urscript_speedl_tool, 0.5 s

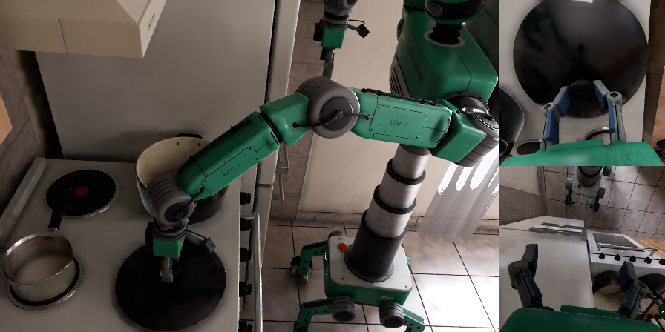R 245 548 1055, 0 100 0, -10 0 -99, 116. L -119 785 560, -5 100 0, -10 0 -99, 38. Camera 846, 5 65 76, 100 -7 0

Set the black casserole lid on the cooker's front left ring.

speedl(in_tool([0.001, -0.001, 0.000, 0.00, 0.00, 0.00]), a=5) # right
rq_move(0) # right
speedl(in_tool([-0.001, -0.001, -0.006, 0.00, 0.00, 0.00]), a=5) # left
rq_move(88) # left
